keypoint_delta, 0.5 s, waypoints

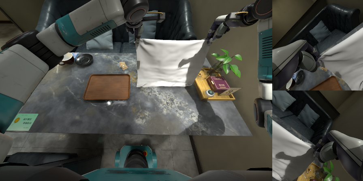R 368 252 458, 1 99 13, 1 -13 99, 0, tips 16 40 121, 24 52 120, 5 51 123, -8 28 64, -17 31 56. L 8 252 456, 0 99 14, -1 14 -99, 0, tips 17 -41 121, 23 -57 121, 7 -54 122, -8 -28 64, -17 -31 57. Camera 563, 0 85 53, 100 0 0

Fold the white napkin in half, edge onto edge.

R501415558500499513500497513t500511496i498494498m500494497r500500499l500500501 L500416557502500509502496518t499490496i499505499m499505498r500500499l500500501
